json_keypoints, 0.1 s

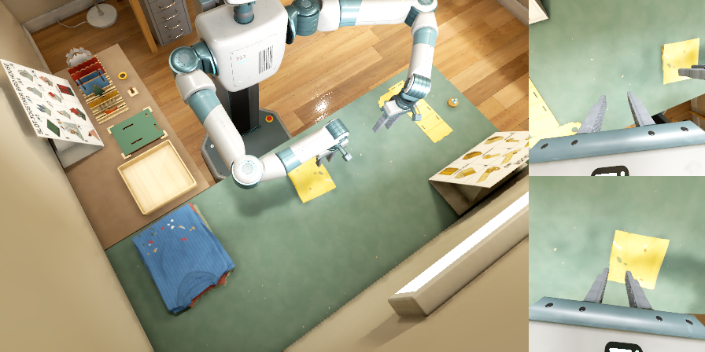R 512 113 103, 0 0 -100, -3 -100 0, 39. L 519 375 173, -2 -17 -98, -10 -98 17, 50. Base. Camera 897 -388 1452, -31 18 -94, 48 88 1
{"right": {"points": [512.5, 113.3, 222.8, 513.3, 142.5, 102.8, 511.6, 83.7, 102.9]}, "left": {"points": [520.6, 396.1, 291.6, 515.0, 341.3, 179.4, 522.0, 409.6, 167.4]}, "base": [0.0, 0.0, 0.000]}

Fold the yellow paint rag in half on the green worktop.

{"right": {"points": [525.0, 118.7, 199.7, 526.1, 147.2, 78.5, 524.2, 81.0, 81.1]}, "left": {"points": [520.7, 396.3, 291.5, 515.1, 341.4, 179.3, 522.1, 409.7, 167.2]}}
